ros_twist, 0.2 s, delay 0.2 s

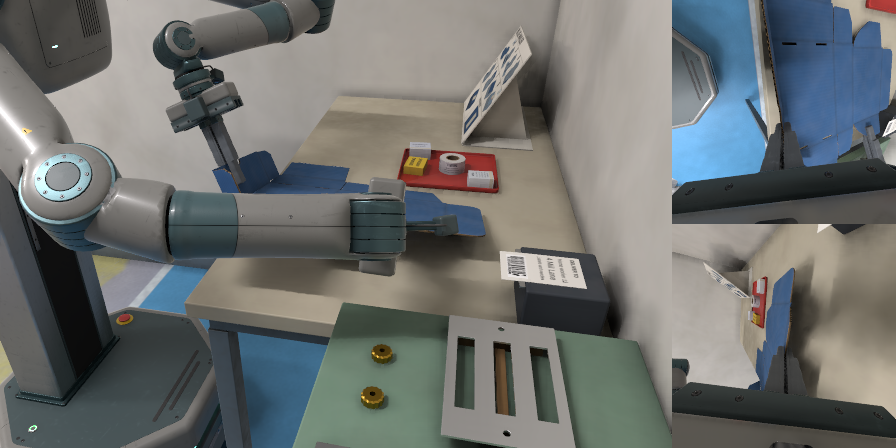R 727 -138 865, -2 87 -50, -3 -50 -87, 2. L 422 -34 876, 42 -21 -88, 91 11 41, 3. Base. Camera 806 -909 1313, -19 85 -50, 98 21 -1

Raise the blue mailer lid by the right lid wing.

right_twist: {linear: {x: 0.000, y: 0.000, z: 0.000}, angular: {x: 0.00, y: 0.00, z: 0.00}}
right_gripper: {position: 0.000}
left_twist: {linear: {x: -0.003, y: -0.001, z: 0.000}, angular: {x: 0.00, y: 0.00, z: 0.00}}
left_gripper: {position: 0.000}
cmd_vel: {linear: {x: 0.000, y: 0.000}, angular: {z: 0.00}}
